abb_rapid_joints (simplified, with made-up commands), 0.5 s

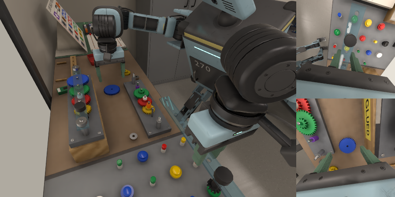R joints 129 44 -85 99 97 -99 -18, 526 -230 83, 0 0 -100, 96 -28 0, 88. L joints 151 38 -104 82 -69 97 115, 570 254 172, 0 0 -100, 96 -30 0, 29. Torso joints 333. Base. Camera 771 291 458, -50 -56 -66, -77 63 5
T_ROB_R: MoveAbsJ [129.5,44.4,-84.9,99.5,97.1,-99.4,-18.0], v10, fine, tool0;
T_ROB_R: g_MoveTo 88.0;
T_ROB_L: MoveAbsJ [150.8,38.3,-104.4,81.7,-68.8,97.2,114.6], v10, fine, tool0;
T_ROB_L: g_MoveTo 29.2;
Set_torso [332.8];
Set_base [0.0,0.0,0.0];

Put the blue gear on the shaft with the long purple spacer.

T_ROB_R: MoveAbsJ [126.8,45.9,-87.0,100.2,94.2,-95.7,-18.4], v80, fine, tool0;
T_ROB_R: g_MoveTo 92.7;
T_ROB_L: MoveAbsJ [151.0,38.2,-104.3,81.5,-68.7,97.4,114.6], v10, fine, tool0;
T_ROB_L: g_MoveTo 17.7;
Set_torso [331.5];
